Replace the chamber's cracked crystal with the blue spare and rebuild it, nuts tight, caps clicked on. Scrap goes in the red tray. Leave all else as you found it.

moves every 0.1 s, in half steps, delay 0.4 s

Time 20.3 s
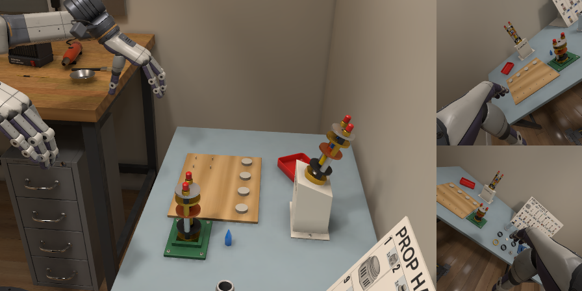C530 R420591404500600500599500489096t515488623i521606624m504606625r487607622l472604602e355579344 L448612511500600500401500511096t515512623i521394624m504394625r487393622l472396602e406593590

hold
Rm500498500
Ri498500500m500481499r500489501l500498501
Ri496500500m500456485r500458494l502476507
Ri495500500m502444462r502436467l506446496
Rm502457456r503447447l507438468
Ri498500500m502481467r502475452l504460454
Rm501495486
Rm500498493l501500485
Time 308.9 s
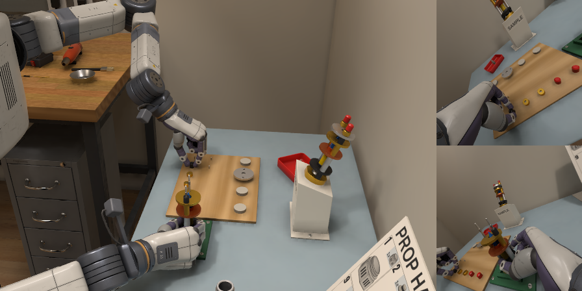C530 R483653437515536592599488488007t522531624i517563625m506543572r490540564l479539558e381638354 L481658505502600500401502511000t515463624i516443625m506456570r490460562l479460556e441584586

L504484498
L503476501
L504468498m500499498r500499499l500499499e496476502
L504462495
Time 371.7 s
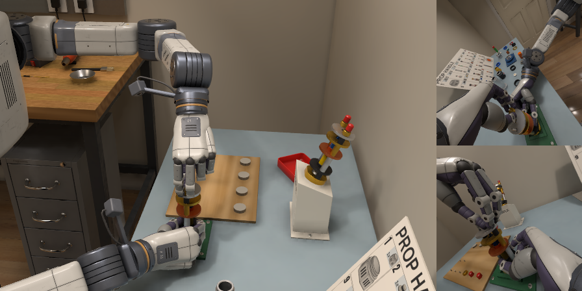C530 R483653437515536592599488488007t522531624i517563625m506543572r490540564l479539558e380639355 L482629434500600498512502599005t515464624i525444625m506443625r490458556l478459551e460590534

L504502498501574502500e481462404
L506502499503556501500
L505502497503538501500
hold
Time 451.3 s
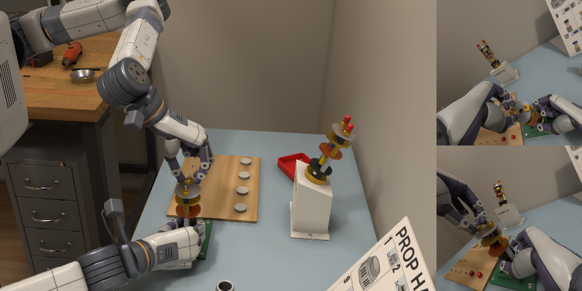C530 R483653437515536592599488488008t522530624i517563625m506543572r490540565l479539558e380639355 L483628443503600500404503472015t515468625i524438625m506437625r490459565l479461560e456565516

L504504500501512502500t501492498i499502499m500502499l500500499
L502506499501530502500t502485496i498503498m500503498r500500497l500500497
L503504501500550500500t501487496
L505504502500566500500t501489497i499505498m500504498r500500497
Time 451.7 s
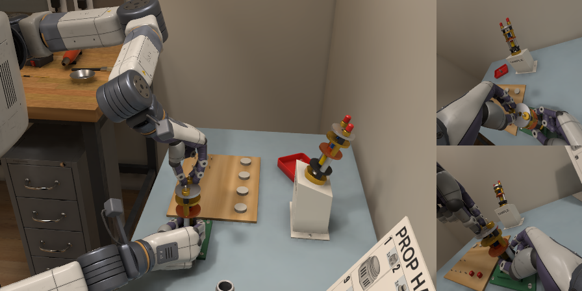C530 R483653437515536592599488488008t522530624i517563625m506543572r490540565l479539558e380639355 L483628443502600500419502442007t514466625i524444626m506442626r490460566l479461560e456572510

L505504502500582500500t500489496i499507497r500500497l501499497e515514582
L505504502500596500500t500488496m500505498
L506504504500602500500t501486495i498507497m500506497r500500497
L508504503500606500500r500499497l500500498
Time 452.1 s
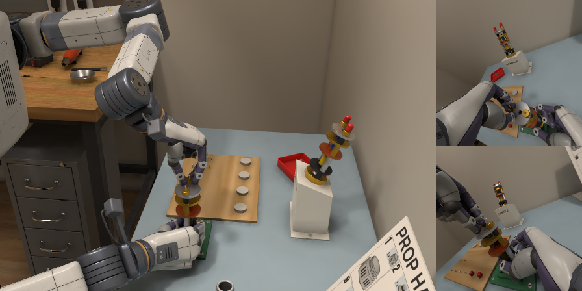C530 R483653437515536592599488488008t522531624i517563625m506543572r490540565l479539558e380639355 L483628443502600500407502463005t515463625i524443626m506442625r490460563l479461557e458571518

L507504501501606502500l500500498e498520589
L507504501501604502500t500487496m500505498r500499497l500500498
L507504501498598501500
L507504501498592501500r500499498l500499498
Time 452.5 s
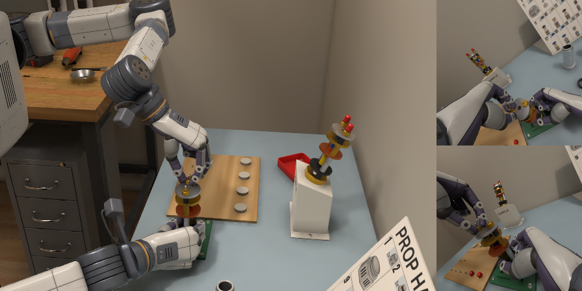C530 R483653437515536592599488488008t522531624i517563625m506543572r490540565l479539558e380639355 L483628443502600499404502527005t515463625i524443625m506443625r490460560l479460554e459575536

L507504501498588501500
L509504500498588501500
L509504500498590501500t500487495r499499499l500499500
L508504498499594503500
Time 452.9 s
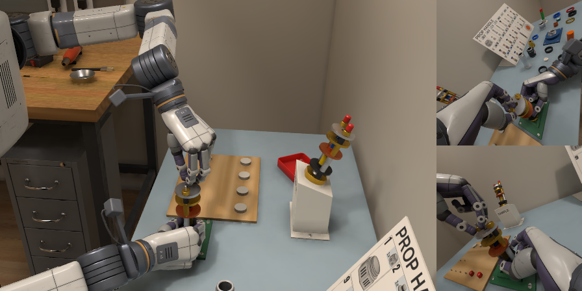C530 R483653437515536592599488488008t522530624i517563625m506543572r490540565l479539558e380638355 L483629443501600499443501582005t515463625i524443625m506443625r490459557l479460552e459580547

L508504498501598502500e507530434
L508504498499602503500e507508413
L507502496498600501500e502498402
L505502497498592501500e498496398
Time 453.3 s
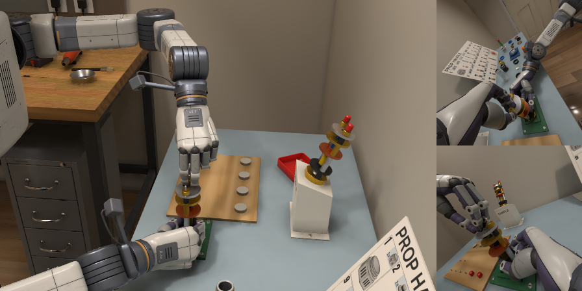C530 R483653437515536592599488488008t522530624i517563625m506543572r490540565l479539558e380638355 L483629444500600498500502600005t515463624i524443625m506442625r490458556l478458551e459588544

L505502497501578502500
L505502497501560502500t499488496
L504502498501544502500e491484437
L504502498500524500500
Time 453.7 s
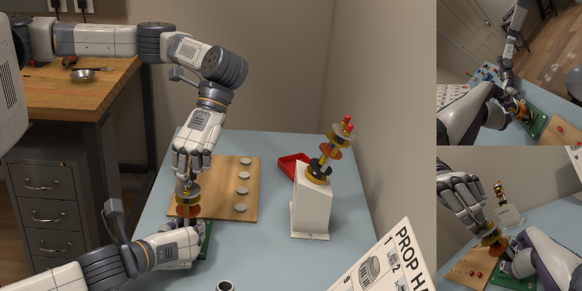C530 R483653437515536592599488488008t522530624i517563625m506543572r490540565l479539558e380639355 L484629444499600499556502583005t515462624i524443625m506442625r489457556l478458551e460590531

hold
hold
Li499507498
L504502498501498502500t500494498i500503499m500503498
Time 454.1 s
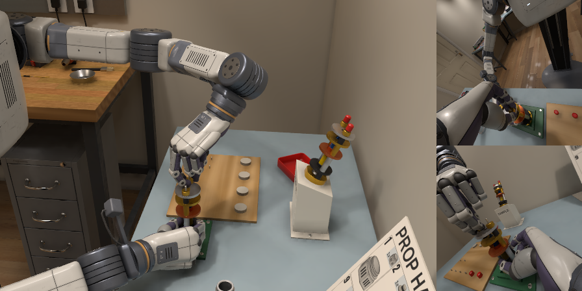C530 R483653437515536592599488488008t522530624i517563625m506543572r490540565l479539558e380638355 L484629443498600499587502549005t514463624i524443625m506442625r489457556l478458551e458587514

L504502498501492502500t500501500i500499500m500499500e503492510
L504500498500478500500t500502500i499497500m500498500e508492529
L504498500500462500500t500504500i500495500m500495500
L504500500500440500500i500496500
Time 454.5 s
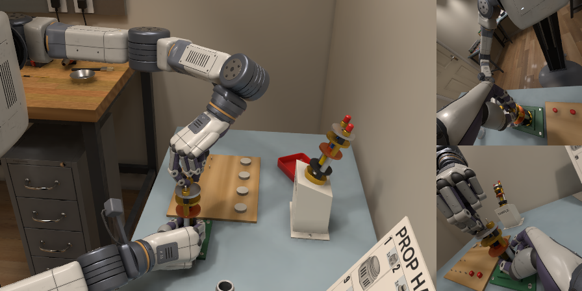C530 R483653437515536592599488488008t522530624i517563625m506543572r490540565l479539558e380638355 L484629443498600499588502548005t514463624i524443625m506442625r489457556l478458551e458587514

L504500500500420500500m500498500e509500601
L504500503500406500500t500502500r500502502l500501501
L504500503498396501500t501501500r500502506l501502505e498470602
L502502499498398501500
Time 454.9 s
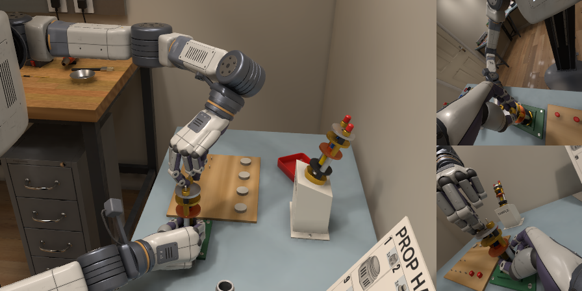C530 R483653437515536592599488488008t522530624i517563625m506543572r490540565l479539558e380638355 L484628443498600499578502563012t514466624i524440625m506439625r489457556l478458551e459586519

L501504497498404501500
L501502497498412501500r500500502l500500502e487430536
L504502498498418501500r500500502l500500502
L504502498498420501500
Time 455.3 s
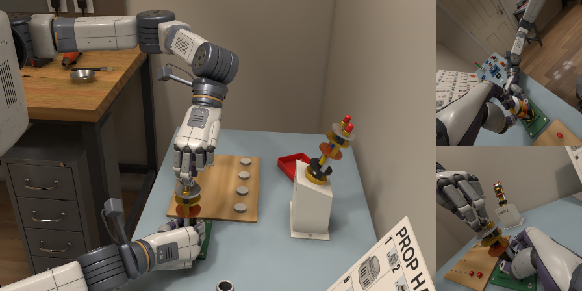C530 R483653437515536592599488488008t522530624i517563625m506543572r490540565l479539558e380638355 L484628444500600499515501599015t514468624i524438625m506438625r490460561l478460555e459582543

L501504497499418503500r500500502l500500502e495468487
L501502497501416502500r500500502e507516478
L505504497500408500500
L507502496500400500500r500500502l501500501
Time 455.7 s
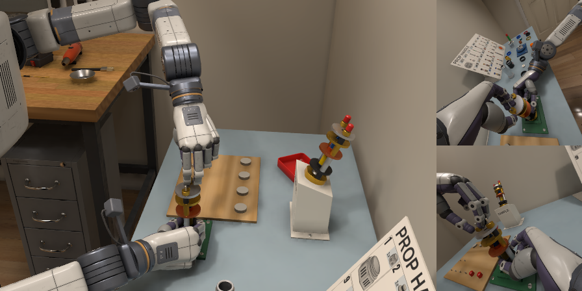C530 R483653437515536592599488488008t522530624i517563625m506543572r490540565l479539558e380638355 L483628444501600498458502591015t515468624i524438625m506438625r490459563l478460557e457568546

L504502495500390500500
L504502495500388500500l501501501
L504502495500388500500e492490392
L505504497501396502500
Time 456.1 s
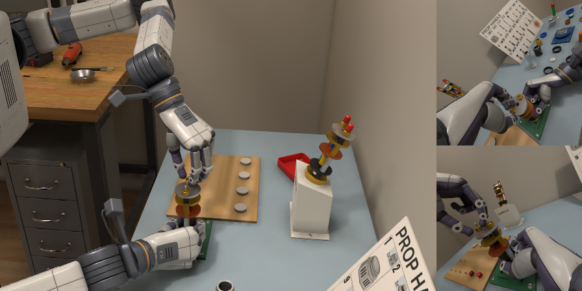C530 R483653437515536592599488488008t522530624i517563625m506543572r490540565l479539558e380638355 L483628444501600498413502550015t515468624i524438625m506438625r490460565l478460559e458568539

L504504498503406501500t500495500i500505500m500505500e492528410
L504508498503428501500
L504510498501448502500t500495500i500506500m500505500
L504506498501472502500t501500500i500506500
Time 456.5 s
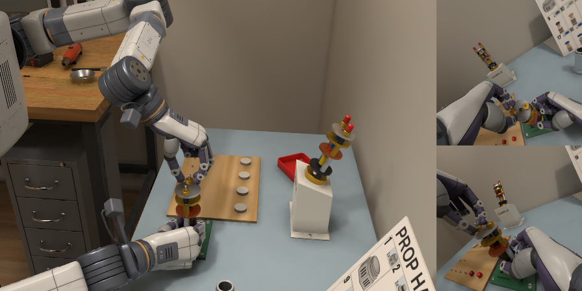C530 R483653437515536592599488488008t522530624i517563625m506543572r490540565l479539558e380638355 L483628443503600499403502478015t515468624i524438625m506438625r490460566l479461560e457567520

L504504500501492502500t501500500i500504500m500499500
L504506498501514502500t501494498i499502499m500503499r500500499l500500499
L504506500500532500500t501488497i498503498m500505498r500500497l500500497
L503504501500550500500l501500497
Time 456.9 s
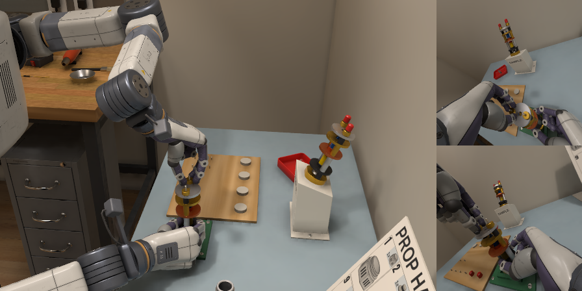C530 R483653437515536592599488488008t522530624i517563625m506543572r490540565l479539558e380638355 L483628443502600500418502442008t514466625i524443626m506442626r490460566l479461560e456572510

L505504502500566500500t501489497i499505498m499505498r500500497
L505504502501584502500t500491497r500500497l501499497
L505504502500598500500t499490497i499506498e509496597
L505504502500604500500t499488496i498506498m500505498r500500497
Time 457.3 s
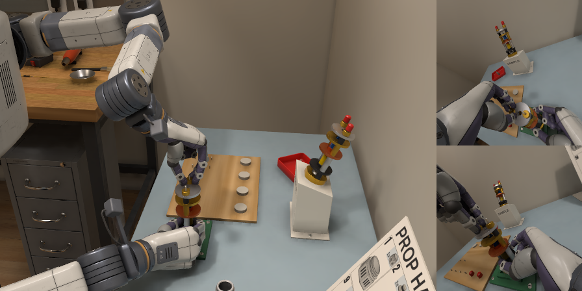C530 R483653437515536592599488488008t522530624i517563625m506543572r490540565l479539558e380638355 L483629443502600500411502454006t515464624i524443626m507443625r490460565l479461558e457572512

L505504502500606500500i498507497m500505497r500499497l500500498
L505504502501606502500l500500498e499520586
L507504501499602503500r500499497l500500498
L507502501498596501500l500499498e495512552
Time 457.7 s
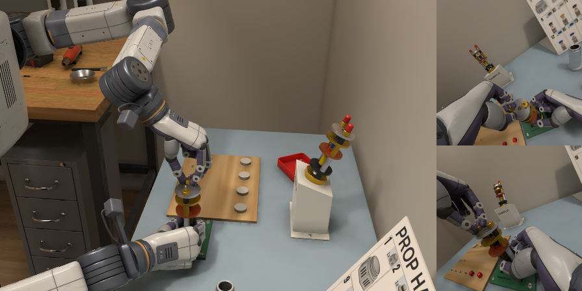C530 R483653437515536592599488488008t522531624i517563625m506543572r490540565l479539558e380638355 L483628443502600499402502520005t516464624i524443626m506443625r490460561l479460555e459571532

L507502501498588501500
L507502501498586501500r500499498
L507504501498584501500
L507502501498584501500e506544486
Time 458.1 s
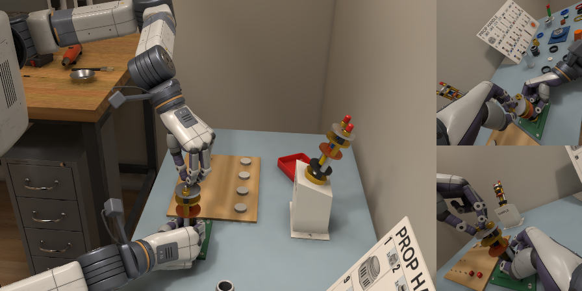C530 R483653437515536592599488488008t522530624i517563625m506543572r490540565l479539558e380638355 L483629443501600499437501578005t515463624i524443625m506443625r490459558l479460552e458575546

L508502498501590502500
L508502498501596502500
L508504498499602503500
L506502499499602503500e505516399
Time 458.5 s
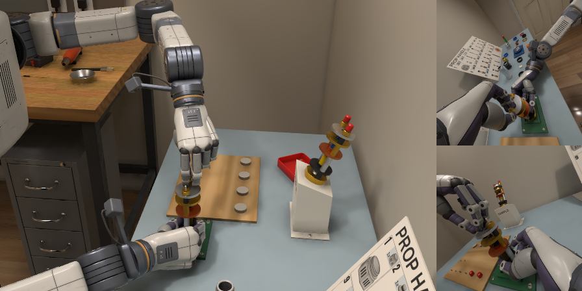C530 R483653437515536592599488488008t522530624i517563625m506543572r490540565l479539558e380638355 L483629444501600498491502600005t515463624i524443625m506443625r490458556l478459551e459582547

L505502497501594502500t499489496m500506498r500499499l500499499
L505502497501580502500
L504502498501560502500
L504502498501544502500e490484440
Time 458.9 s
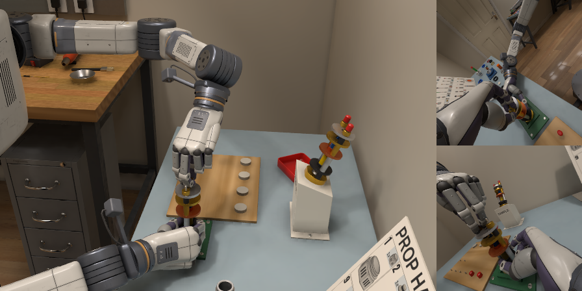C530 R483653437515536592599488488008t522530624i517563625m506543572r490540565l479539558e380638355 L484629444499600498555502584005t515463624i524443625m506443625r490458556l478459551e460589532

L504502498501524502500
hold
hold
L504502500500500500500
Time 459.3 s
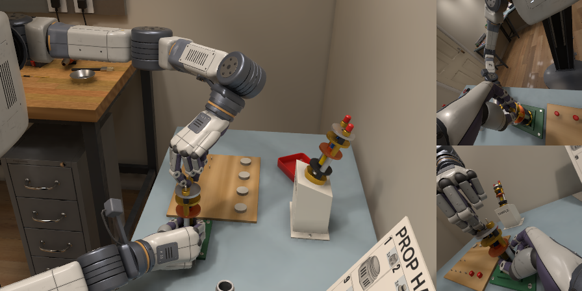C530 R483653437515536592599488488008t522530624i517563625m506543572r490540565l479539558e380638355 L484629443498600499586502551005t514463624i524443625m506443625r490457555l478458550e459587516

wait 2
L504502500500498500500t499494498i499503499m500503499
L504502500500494500500t500501500i500501500m500501500
L504500500500480500500t500502500i500498500m500498500
L506498499501462502500t500504500i500496500m500496500
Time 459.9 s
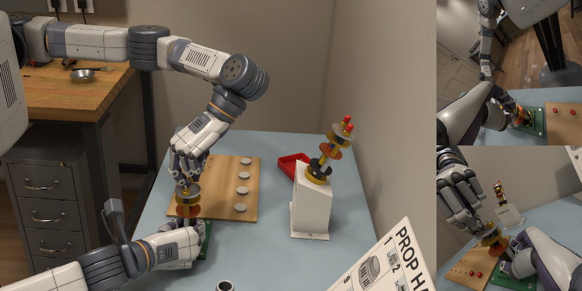C530 R483653437515536592599488488008t522530624i517563625m506543572r490540565l479539558e380638355 L484629443498600499588502548005t514463624i524443625m506443625r490457555l478458550e458586514

L504498500501440502500e511500575
L504500500500420500500
L503502501500404500500i500499500e502486614
L502500499498394501500
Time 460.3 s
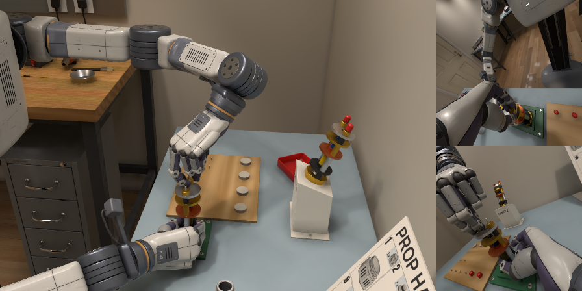C530 R483653437515536592599488488008t522530624i517563625m506543572r490540565l479539558e380638355 L484628443498600499581502559010t514466624i524441625m506440626r490457555l478458550e459587519

L502500499498398501500e492450585
L501502497498406501500e487426558
L502502499498412501500m500499500r500501502l500501501
L501504497498416501500t501501500r500502506l501502505
